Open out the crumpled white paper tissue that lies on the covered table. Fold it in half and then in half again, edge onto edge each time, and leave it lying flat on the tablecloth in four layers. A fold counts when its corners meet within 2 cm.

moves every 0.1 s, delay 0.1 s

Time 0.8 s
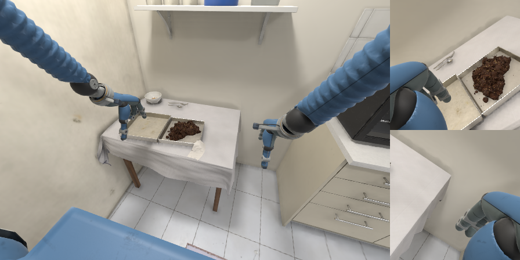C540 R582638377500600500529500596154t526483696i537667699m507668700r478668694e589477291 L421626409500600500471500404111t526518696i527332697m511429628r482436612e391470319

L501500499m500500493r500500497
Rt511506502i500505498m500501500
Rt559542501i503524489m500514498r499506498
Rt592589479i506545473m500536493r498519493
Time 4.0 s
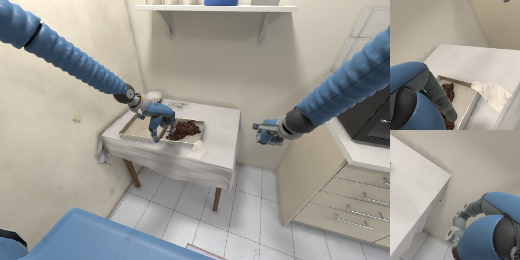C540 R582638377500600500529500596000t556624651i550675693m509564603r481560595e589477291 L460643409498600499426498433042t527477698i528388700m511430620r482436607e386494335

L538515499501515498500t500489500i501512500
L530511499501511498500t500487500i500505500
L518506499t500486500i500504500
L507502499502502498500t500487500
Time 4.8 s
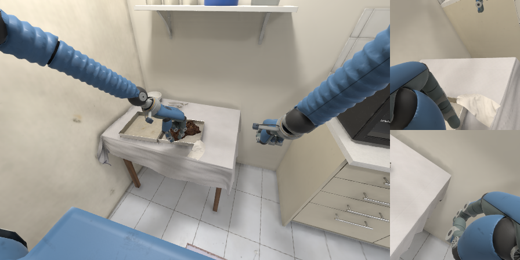C540 R582638377500600500529500596000t556624651i550675693m509564603r481560595e589477291 L473648409500600500415500447006t527449697i529405699m511430619r482436606e385507342

L511506499500509500500t500490498i501508498m500500495r500499496
L515509500500514500500t500499500i500499500m500500501r500500501
L518510500500516500500i499494501r500500502
L518510500500516499500m500500503
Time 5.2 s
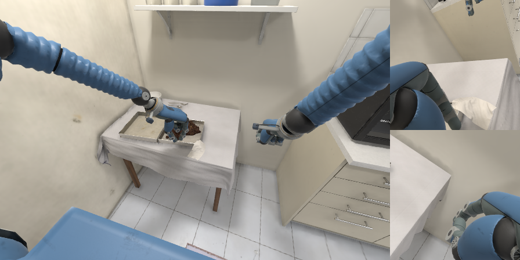C540 R582638377500600500529500596000t556624651i550675693m509564603r481560595e589477291 L477650410499600500410499457000t527445697i530407699m511430618r481435605e382514343

L518509500501516498500m500500501
L518510500501516498500
L519510499501516498500t500501500
L519511499500516499500
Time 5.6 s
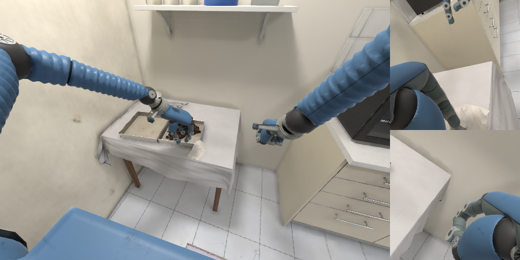C540 R582638377500600500529500596000t556624651i550675693m509564603r481560595e589477291 L483653410499600500403499476006t527448698i529402700m511430620r482435606e381528346

L519510499500516499500
L519510500500516499500
L519510500501516499500
L519511500501516499500
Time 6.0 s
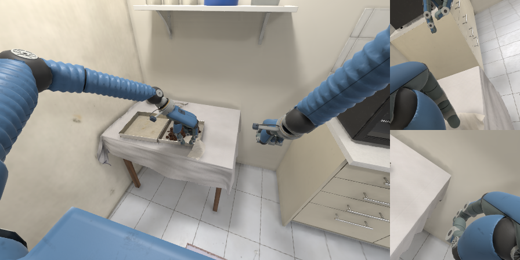C540 R582638377500600500529500596000t556624651i550675693m509564603r481560595e589477291 L489657410500600500400500496006t527448698i529402700m511430620r482435606e386538350

L519511499501516499500
L518511500500516500500
L519511500500516500500
L519510500500516500500
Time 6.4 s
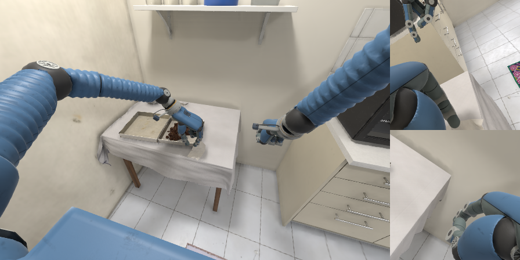C540 R582638376500600500529500596000t556624651i550675693m509564603r481560595e589477291 L495660411501600500401501516006t527448698i529402700m511430620r482435606e394545353

L519510499501516500500
L515508499501512500500
L510505499501507500500
hold
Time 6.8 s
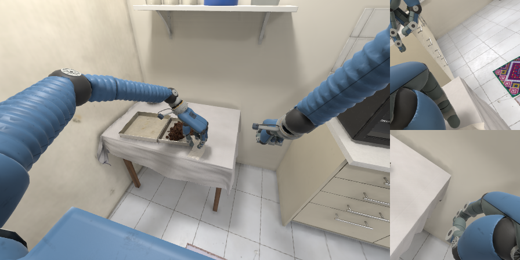C540 R582638376500600500529500596000t556624651i550675693m509564603r481560595e588477290 L501664411501600499406501533006t527448698i529402700m511430620r482435606e405552356

hold
hold
hold
L500501499
L500509498
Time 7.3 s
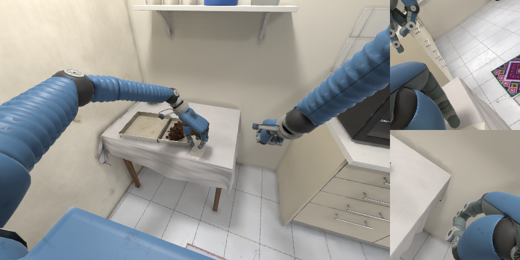C540 R582638376500600500529500596000t556624651i550675693m509564603r481560595e588477290 L501664411501600500406501534006t527448698i529402700m511430620r482435606e407552357

L500519497500501500500
L500525496e509522500
L500525496500502500500
L501520497
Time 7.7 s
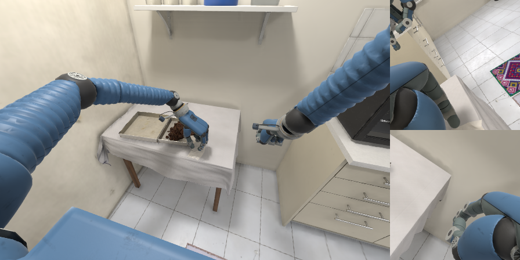C540 R582638376500600500529500596000t556624651i550675693m509564603r481560595e588477291 L501669410501600499406501535006t527448698i529402700m511430620r482435606e408555357

L501515497
L500512498
L500510498
L500507499
